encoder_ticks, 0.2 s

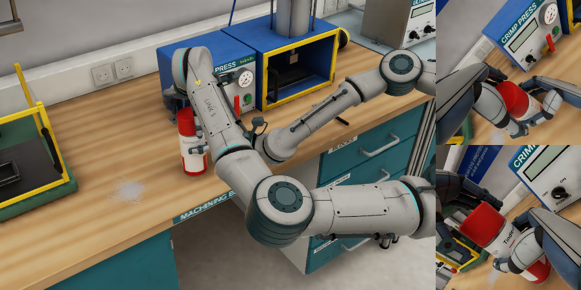R joints 98 -17 57 62 -15 51 22, 627 328 91, 34 94 -5, 94 -34 0, 54, tips 15 9 123, 21 79 123, 4 77 123, -12 79 120, -28 79 107. L joints 103 64 95 85 -63 -83 25, 621 318 152, 0 0 -100, -94 34 0, 93, tips 15 10 122, 21 -103 119, 4 -105 123, -13 -106 119, -28 -102 98. Torso joints 702. Camera -83 811 731, 62 -50 -61, -66 -75 -5
3158,1852,2696,2754,1872,2630,2295,54,15,9,123,21,79,123,4,77,123,-12,79,120,-28,79,107,3222,2780,3126,3010,1336,1102,2333,93,15,10,122,21,-103,119,4,-105,123,-13,-106,119,-28,-102,98,702

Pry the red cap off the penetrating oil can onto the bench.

3158,1852,2696,2754,1871,2629,2297,39,12,50,110,21,57,119,4,60,118,-12,71,119,-27,76,107,3222,2780,3126,3009,1336,1102,2333,90,15,5,122,21,-99,120,4,-100,123,-13,-101,119,-28,-99,100,702
